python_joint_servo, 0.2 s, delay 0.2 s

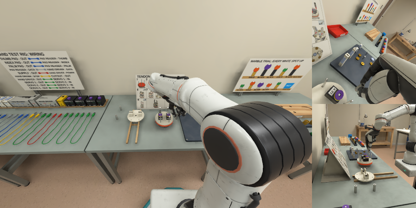R joints -20 5 105 -67 97 81, 545 24 121, 1 -2 -100, 15 -99 2, 0, tips 21 52 177, 22 83 178, 9 64 89, -15 60 79, -31 60 72. Torso joints 358. Base. Camera 27 158 620, 78 1 -62, 1 -100 0
arm.servo_j([-0.341, 0.082, 1.834, -1.177, 1.689, 1.422])
arm.gripper.move(0.000)
arm.move_thumb(0.021, 0.052, 0.177)
arm.move_index(0.022, 0.083, 0.178)
arm.move_middle(0.009, 0.064, 0.089)
arm.move_ring(-0.015, 0.060, 0.079)
arm.move_little(-0.031, 0.060, 0.072)
torso.move(0.358)
base.move(0.000, 0.000, 0.000)

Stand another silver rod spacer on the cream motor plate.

arm.servo_j([-0.366, 0.236, 1.564, -1.220, 1.745, 1.267])
arm.move_thumb(0.022, 0.062, 0.174)
arm.move_index(0.024, 0.072, 0.175)
arm.move_middle(0.009, 0.064, 0.088)
arm.move_ring(-0.015, 0.061, 0.079)
arm.move_little(-0.030, 0.059, 0.073)
